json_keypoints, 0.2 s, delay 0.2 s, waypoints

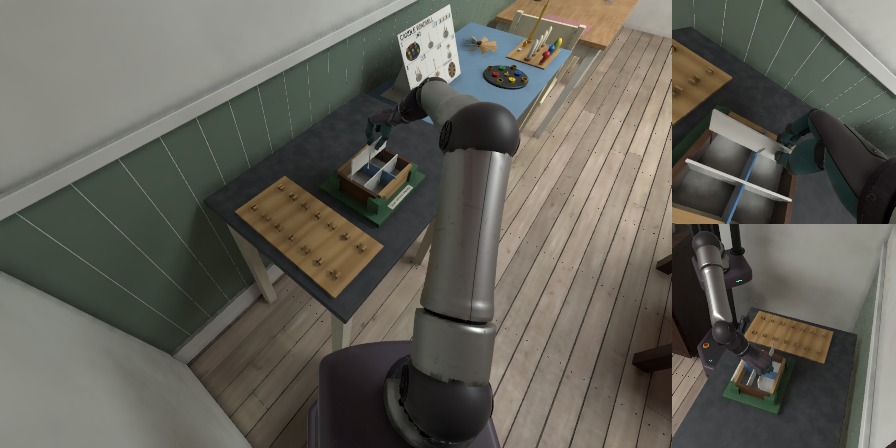R 736 2 139, -3 9 -100, 71 70 5, 0, tips 15 39 124, 24 53 126, 7 54 125, -10 42 56, -22 42 51. Camera 17 150 731, 58 -2 -81, -4 -100 0
{"arm": {"points": [739.4, -9.7, 258.7, 728.9, -5.4, 138.8, 743.2, 8.6, 139.7], "thumb": [15.1, 39.5, 124.1], "index": [24.4, 52.9, 125.5], "middle": [7.0, 54.0, 124.9], "ring": [-10.4, 42.2, 56.3], "little": [-21.8, 41.9, 50.7]}}

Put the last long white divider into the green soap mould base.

{"arm": {"points": [738.9, -10.1, 250.4, 729.2, -6.7, 130.4, 743.4, 7.3, 131.4], "thumb": [17.2, 55.3, 118.1], "index": [21.2, 44.6, 122.4], "middle": [5.9, 46.1, 120.9], "ring": [-9.7, 41.6, 56.5], "little": [-21.4, 41.9, 50.4]}}
